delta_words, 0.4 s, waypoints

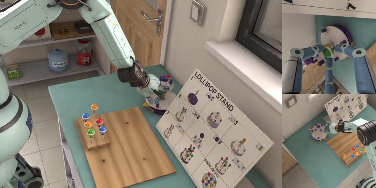R 127 797 1033, 50 72 48, -83 56 3, 31, tips 0 -24 146, 20 12 146, -21 12 146. Base. Camera 911, 4 61 79, 100 -6 0

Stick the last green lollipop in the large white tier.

R left 18 up 27 near 17 tipaway 0 open 3t500498501i502501500m500500500 B500500500
